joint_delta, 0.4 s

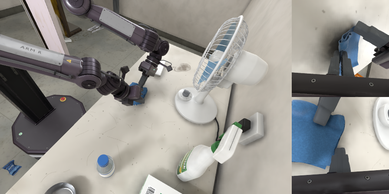R joints 63 -15 -103 25 -22 0 20, 652 181 818, 45 51 -74, 79 16 59, 0. L joints 51 0 45 30 31 -96 -62, 604 244 823, -5 -67 -74, -9 -74 67, 4. Torso joints 785. Camera 783 -170 1333, -19 58 -79, 87 47 13

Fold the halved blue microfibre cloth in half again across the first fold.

R498497499494499503500501 L518524512457477516515499
